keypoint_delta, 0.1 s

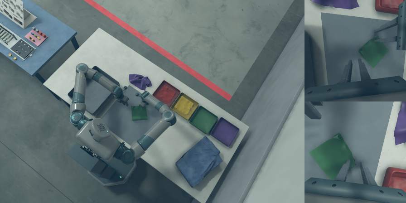R 34 2158 733, -1 100 -2, 57 2 82, 41. L -147 2097 725, 23 97 -12, 85 -26 -46, 24. Base. Camera 2976, 5 94 34, 100 -5 0

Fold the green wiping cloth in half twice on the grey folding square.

R502502503500499502495500494 L500500500 B500500500
